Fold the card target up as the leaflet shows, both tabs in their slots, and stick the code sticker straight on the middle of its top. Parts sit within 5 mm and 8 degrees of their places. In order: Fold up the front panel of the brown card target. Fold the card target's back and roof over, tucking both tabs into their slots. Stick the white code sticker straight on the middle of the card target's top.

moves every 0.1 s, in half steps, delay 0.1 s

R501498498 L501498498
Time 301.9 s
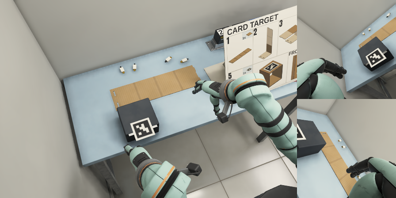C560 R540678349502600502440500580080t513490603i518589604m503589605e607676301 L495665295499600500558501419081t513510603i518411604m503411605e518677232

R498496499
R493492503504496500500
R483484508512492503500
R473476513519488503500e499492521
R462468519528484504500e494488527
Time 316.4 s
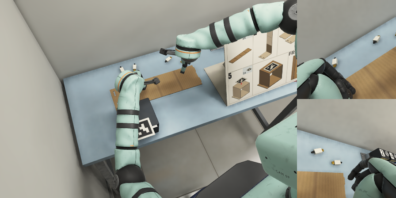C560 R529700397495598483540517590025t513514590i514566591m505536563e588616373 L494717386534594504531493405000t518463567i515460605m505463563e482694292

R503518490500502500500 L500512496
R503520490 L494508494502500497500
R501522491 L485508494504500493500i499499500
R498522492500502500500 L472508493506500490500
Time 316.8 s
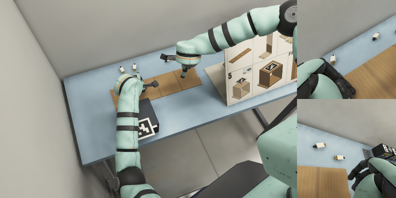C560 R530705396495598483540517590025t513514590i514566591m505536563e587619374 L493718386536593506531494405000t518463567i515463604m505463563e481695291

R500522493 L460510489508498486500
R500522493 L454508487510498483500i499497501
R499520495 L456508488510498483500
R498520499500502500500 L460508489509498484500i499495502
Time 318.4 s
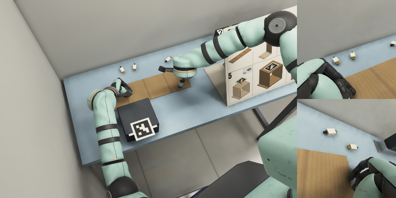C560 R529718394495598483542517589024t513514590i513566592m505536563e583628375 L479717383554582518532500405000t518463567i515463603m505463563e477697284

R499486497 L491508499i497487504
L486506496i497486504
R500498500 L481506496i497486504
R500502500 L479506497
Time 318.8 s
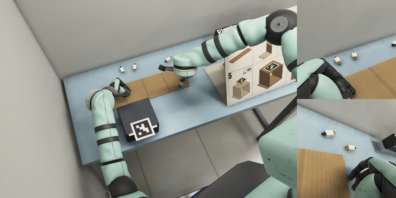C560 R529717394495598483543517589024t513514590i513566592m505536563e583627375 L477717383554582518532500405000t518463567i515461604m505463563e476696285

R501510498
R501514498
R500508500
Li498490502
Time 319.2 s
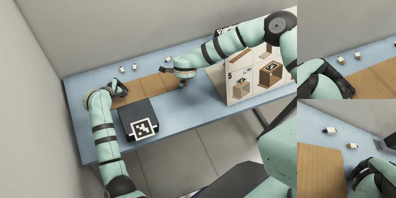C560 R529719394495598483543517589024t513514590i513565592m505536563e583629375 L475717383554582518532500405000t518463567i514460605m505463563e475695285

hold
Ri500500499
Li498489502
L497506498
hold
R497500501 Li497488503
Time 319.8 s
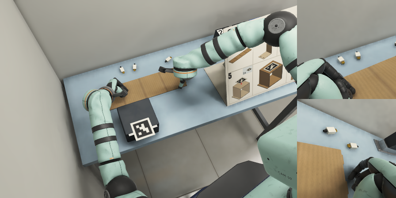C560 R529719394495598483543517589024t513514590i513565591m505536563e583629375 L475717383554582518532500405000t518463567i515460604m505463563e475695285

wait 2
R500498500i500500501
hold
L499510497
L498512499i498490502
L498514499498500499500
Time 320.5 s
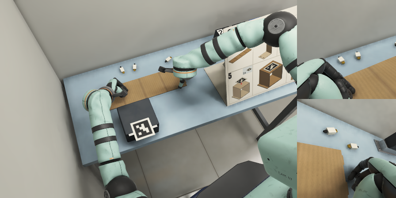C560 R529719395495598483543517589024t513514590i513565592m505536563e582629375 L475717383554582519532500405000t518463567i514459605m505463563e475695285

hold
Ri500501500 L499514497
Li497488503
hold
hold
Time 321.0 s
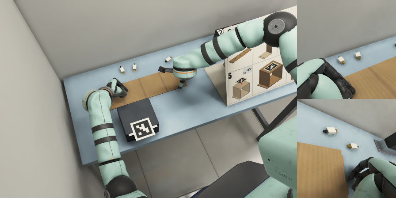C560 R529720394495598483543517589024t513514590i513565591m505536563e582629375 L475717383554582519532500405000t518463567i514460605m505463563e475695285

R497500501 L499516497
R493500505 Li498489502
R489500503 Li498490502
R488500500 Li497488503
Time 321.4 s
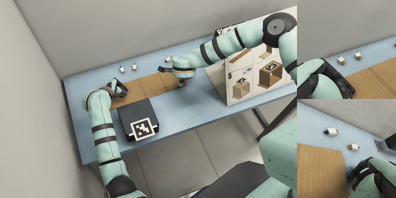C560 R528720395495598484543517589024t513514590i513565591m505536563e581630375 L475717384554582519532500405000t518463567i515459604m505463563e475695285

R490500497 Li497485503
R490500497i499501500 Li497490503
R490500497
hold
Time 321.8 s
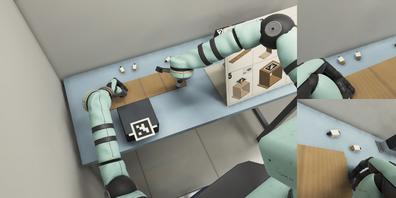C560 R526719394495599484543517589026t513514590i513568591m505536563e580630374 L475717383554582519532500405000t518463567i514459604m505463563e475695285

Ri500497501 Li498491502
R496500500 Li498491502
Ri500496501 Li498492502
Ri500496500 Li498493502
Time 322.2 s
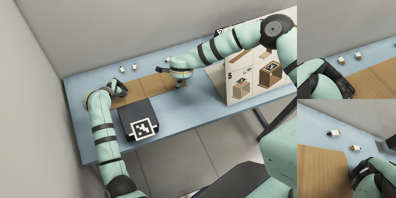C560 R526719395495599484543517589026t513514590i513568592m505536563e580630374 L475717384554582519533500405000t518463567i514459604m505463563e475695285

Ri500495500 Li498494502
R497496501500500500500 Li499495501
R497494501 L500518496i499496501
R496490500498498499500i501495499 L500516496i499497501
R495484497 Li499498501
R495480497 Li499499501
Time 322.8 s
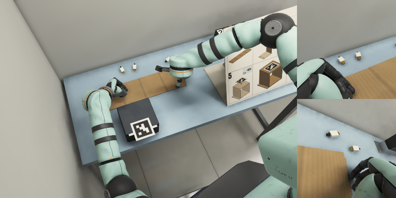C560 R526718395495598483544517588025t513514590i513566592m505536563e580629374 L475717384554582519533500405000t518463567i515460603m505463563e475695285

R495478497 L501516494i499499501
R493474496i501495498 Li499497502
R490472494 Li500502500
R487472495 L501518494i500503499
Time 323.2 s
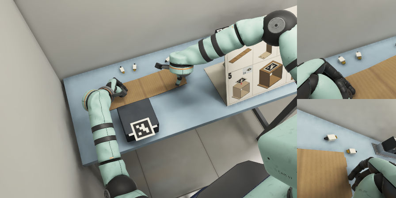C560 R526713395495598483543517588025t513514590i513567592m505536563e581625373 L475717384554582519533500405000t518463567i515462603m505463563e475695285

R483474493i501494498 Li501504499
R481474493 Li501504499
R481474493 Li500501500
R483478493i501494499 L505514496
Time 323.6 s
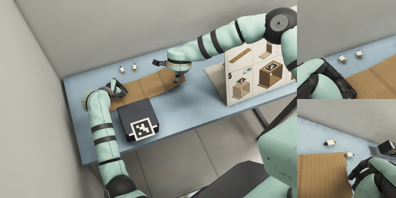C560 R523708394495598483544517588025t513514590i513565591m505536563e580623372 L474718384554582519533500405000t518463567i516469601m505463563e475695285

R487486495 L505516496i499497501
R497494498502492501500t500501500i500498500m500500499
R510496503504482500500t500505500i500496500m500500498
R520500509504474500500t501510498i501491498m500500497 Li499496502
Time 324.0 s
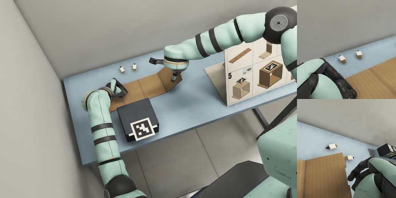C560 R522706393496599484539516590023t513514590i514563590m505536562e581621372 L474718384554582519533500405000t518463567i516469600m505463563e475695285

R528504516507468500500t502517496i503485495 Li499495502
R530508520507464500500t502517495i503485494m500500497 Li499494503
R527512518507464500500t500496502i499505503m500500502 L505516496i498494503
R524516518507464500500t499491503i498509505 Li498493503
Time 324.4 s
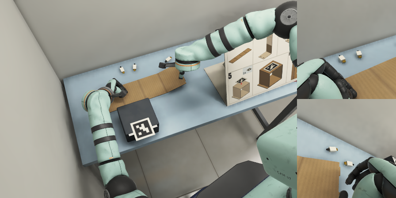C560 R528707397499599489515511598000t515530587i517548586m505536559e588619375 L474718384554582519533500405000t518463567i516469600m505463563e475695285

R519520518507464500500t499490503m500500502
R513526517509464501500t500498501i499502501m500500501
R506532513509464501500 Li498492504
R501530505507464500500 L504516493
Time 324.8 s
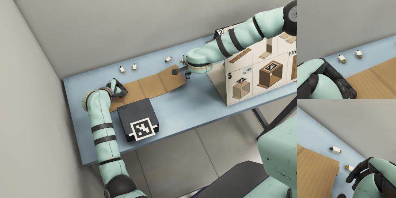C560 R532713401502600495487505599013t514521590i514558591m505536562e593622377 L474718384554582518533500405000t518463567i516469600m505463563e475695285

R498524499507464500500
R497514498507474500500
R498506499
R500500500500498500500 Li498492504
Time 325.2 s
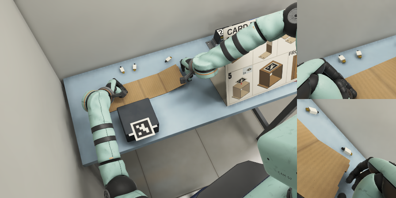C560 R532718401503600501466500594012t514522590i514557591m505536562e595624378 L474718384554582519533500405000t518463567i516469600m505463563e475695285

R500498500
Li498491504
R492500498
R482502494499498502500
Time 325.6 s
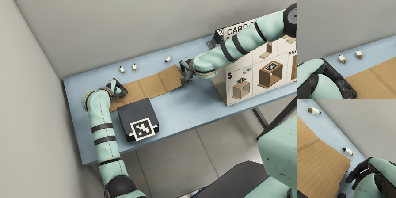C560 R532718401503600501465500594012t514522590i514557591m505536562e594625378 L474718383554582519533500405000t518463567i516469601m505463563e475695285

R479498492501496503500 Li498490504
R482490492 Li497489504
R482482492 Li497488505
R476476489i500499500
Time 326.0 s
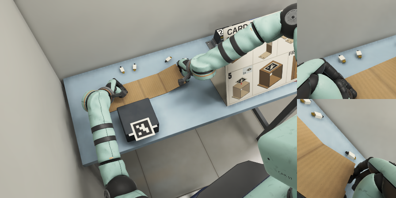C560 R529717400502600501464499593012t513522590i514558591m505536562e593624378 L474718384554582518533500405000t518463567i516468600m505463563e475695285

R472476488
R474476489t501500500
R472474488499498497500i500498500
R469476486 Li497488504
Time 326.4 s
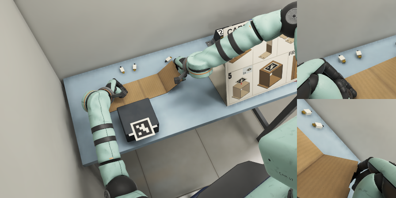C560 R524711398501600501464499593012t514522590i514558592m505536562e590621376 L474718383554582519533500405000t518463567i516468601m505463563e475695285

R465478484 L504518498
R461480484
R456476484 Li497488505
R453466482
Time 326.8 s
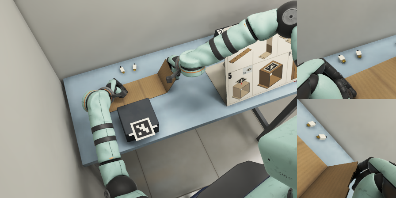C560 R516706396502600501464500593012t514522590i514557592m505536562e584619373 L475718384554582518533500405000t518463567i516468600m505463563e475695285

R450456478498500503500i500499500
R448454474495500513500
R443456474493498519500 Li497489505
R441466475492498521500i500501500
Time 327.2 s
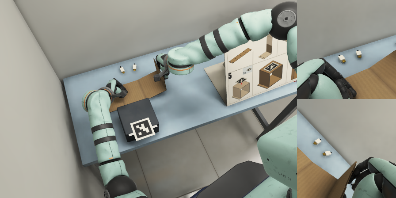C560 R504697391496600498464500593011t514522590i514556592m505536562e580617370 L475718384554582518533500405000t518463567i516468600m505463563e475695285

R435478476491500523500 Li497490505
R433488475491500523500
R432500474492500521500 Li498491505
R429508471492500521500 Li498492504
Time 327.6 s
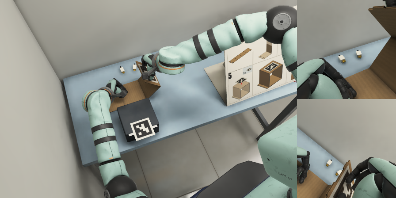C560 R489693385480598492464500593012t514522590i514557591m505536562e575621368 L474718384554582519533500405000t518463567i516468600m505463563e475695285

R446510478494500518500
R480512491 Li498492504
R503514502
R513516505499500502500
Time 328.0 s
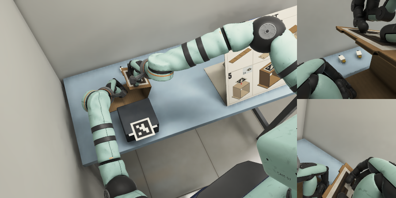C560 R480695381471595489464500593012t514522590i514557591m505536562e571626368 L474718384554582519533500405000t518463567i516469600m505463563e475695285

R515516506
R513514505
R515514506
R520518509
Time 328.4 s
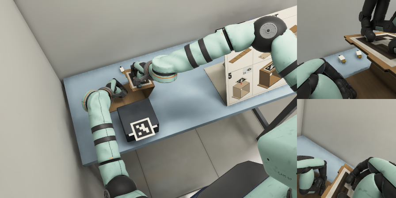C560 R483699382470595489464500593012t514522590i514557591m505536562e574627370 L474718384554582519533500405000t518463567i516469600m505463563e475695285

R524522511 Li498491504
R525528512
R524532511 Li498490504
R520534509
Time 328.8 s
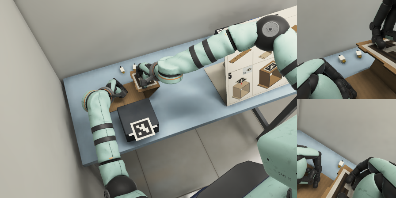C560 R489705385470595489464500593012t514522590i514557591m505536562e577630372 L474718384554582519533500405000t518463567i516469600m505463563e475695285

R517532507
R513526505
R510518503 Li498491505
R506514501
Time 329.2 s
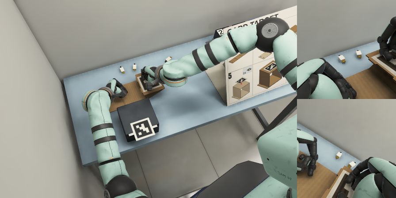C560 R492711386470595489464500593012t514522590i514557591m505536562e579633374 L475718384554582518533500405000t518463567i516469600m505463563e475695285

R503508499 Li498492504
hold
Li498491504
R500500500
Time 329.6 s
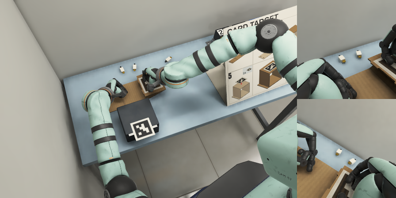C560 R493713387470595489464500593012t514522590i514557591m505536562e579634374 L474718384554582518533500405000t518463567i516469600m505463563e475695285

Ri499500500
Ri499500501
R500496500
R502480501502500497500
R505460503504500493500
R513446505503500490500
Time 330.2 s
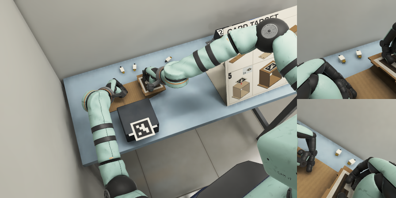C560 R493710387472595490464499593012t514522590i514557592m505536562e579630373 L474718384554582518533500405000t518463567i516469600m505463563e475695285

R521438508502500492500
R535442511i500500499 L503512495
R552454518499500497500 L504510493
R562480524 L505510496
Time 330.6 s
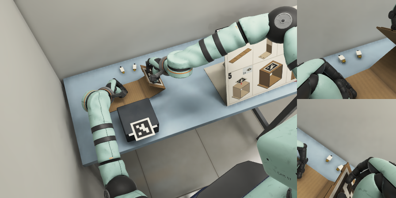C560 R499697389476597492464499593012t514522590i514557592m505536562e587620374 L475718383554582518533500405000t518463567i516468600m505463563e475695285

R567504527500502500500
R569510533505514503500 L508510507499500502500
R567506536508528507500 L513510517498500503500
R566510541508534509500 L526508527498500508500
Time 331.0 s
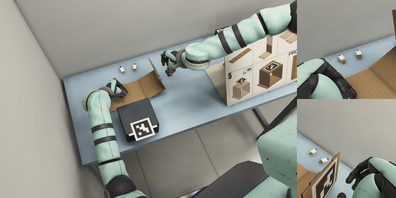C560 R514697396474596496471496596012t514522590i514557591m505536562e599619378 L475719384554582518533499405000t518463567i517470599m505463563e476694287

R565518543509536508500 L536506530497500510500
R556532539509536508500 L545506531496500511500i497488506
R544538532509532508500 L547506530496500511500
R524526518506520506500e491518504 L544506523497500510500i497487506
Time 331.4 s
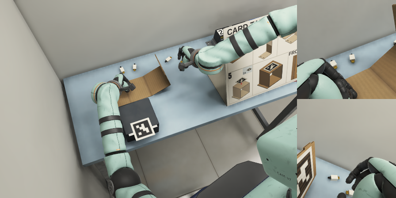C560 R527703405468594510498489599012t514522590i514557591m505536562e603623380 L482719391548587516532499405000t518463567i517471599m505463563e480692292

L537506517498498508500i497488505e513492514
L529508510499500506500e504492509
L520504505498500503500i497487506e500494507
L513488501
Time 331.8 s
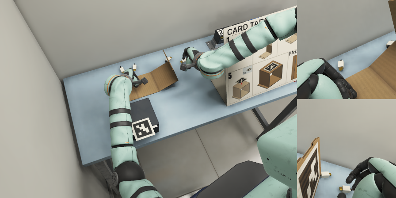C560 R529705407467593514504487599012t514522590i514557591m505536562e602624380 L488719394543589514532499405000t518463567i516470599m505463563e481690294

L503470495502498501500
L470458476511494504500
L439456453518490508500i500499500
L425470438523486509500i500502500
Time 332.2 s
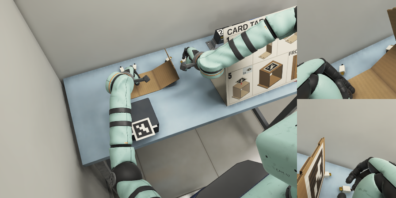C560 R529705407467593514504487599012t514522590i514557591m505536562e603624380 L485713392540590520536505407000t518463567i514458605m505463563e476693288

R500496496 L426488436524486507500
L457496459514492504500i500503499
L487498486503498502500i500501500
hold
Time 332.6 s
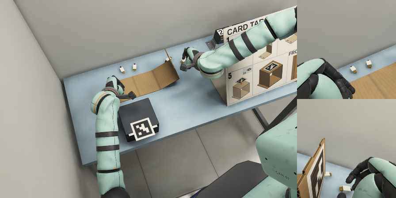C560 R529705407467593514504487599012t514522590i514557591m505536562e603624380 L472710382534588534542518411000t518463567i514460604m505463563e472698277

hold
hold
hold
R502496497 L500496496
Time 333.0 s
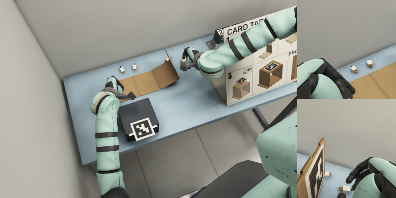C560 R529705407467593514504487599012t514522590i514557591m505536562e603624380 L472711382533588534542518411000t518463567i514460605m505463563e472698277

R503496495 L502494497
hold
hold
hold
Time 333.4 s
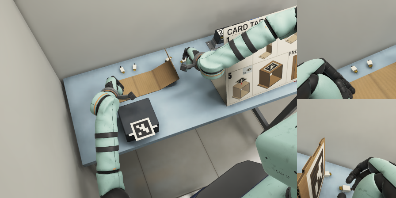C560 R529705407467593514504487599012t514522590i514557591m505536562e603623380 L472710382534588534542518411000t518463567i514460605m505463563e471698277

R501498498t500499501i500501502m500500501
Rt500495506i499506508m500501506
Rt500484513i499517513m499509527
Rt499474513i501524511m498534540
Rt499473507i503525504m499545536
Ri503513501m499542519
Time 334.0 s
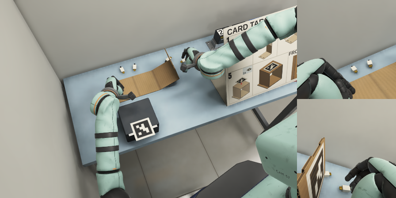C560 R529705407467593514504487599048t514503604i514577605m504551595e603623380 L472710382534588534542518411000t518463567i514460605m505463563e471698277

Rt499491499i503508499m500528504
Rt499496499i502503500m500514500
hold
hold
